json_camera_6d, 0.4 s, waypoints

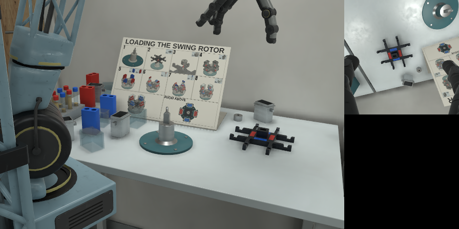R 193 -229 1034, -4 93 36, -75 -26 60, 146, tips 0 -86 176, 30 124 158, 0 83 179, -30 124 158. Base. Camera 514, 3 -93 -36
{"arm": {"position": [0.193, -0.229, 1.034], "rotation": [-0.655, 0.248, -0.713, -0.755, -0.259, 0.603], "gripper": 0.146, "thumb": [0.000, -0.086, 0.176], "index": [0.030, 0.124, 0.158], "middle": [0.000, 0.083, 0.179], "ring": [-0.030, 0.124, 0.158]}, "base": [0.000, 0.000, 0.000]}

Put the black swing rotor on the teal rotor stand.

{"arm": {"position": [0.215, -0.189, 1.067], "rotation": [-0.606, 0.262, -0.751, -0.795, -0.243, 0.556], "gripper": 0.117, "thumb": [0.000, -0.072, 0.175], "index": [0.030, 0.125, 0.157], "middle": [0.000, 0.065, 0.178], "ring": [-0.030, 0.125, 0.157]}, "base": [0.000, 0.000, 0.000]}
